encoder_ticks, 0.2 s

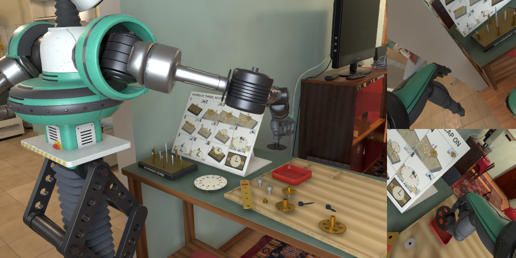R joints 63 53 -76 77 71 -41 9, 590 -291 963, 0 0 -100, 95 30 0, 3, tips 18 34 106, 18 58 108, 7 45 62, -10 42 56, -22 42 51. L joints -57 20 37 139 45 -54 -8, 229 381 941, 0 1 -100, -100 0 0, 96, tips 15 12 123, 21 -106 124, 4 -106 125, -13 -107 122, -28 -104 102. Torso joints 396. Base. Camera -470 -890 1390, 69 66 -29, 68 -73 -5
2762,2654,1182,2927,2850,1579,2147,3,18,34,106,18,58,108,7,45,62,-10,42,56,-22,42,51,1402,2279,2467,3625,2564,1439,1958,96,15,12,123,21,-106,124,4,-106,125,-13,-107,122,-28,-104,102,396,0,0,2048

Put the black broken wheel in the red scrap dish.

2726,2617,1189,2819,2884,1633,2083,0,19,42,102,20,47,102,7,45,62,-10,42,57,-21,41,51,1402,2279,2468,3624,2565,1439,1958,96,15,12,123,21,-106,124,4,-106,125,-13,-107,122,-28,-104,102,396,0,0,2048
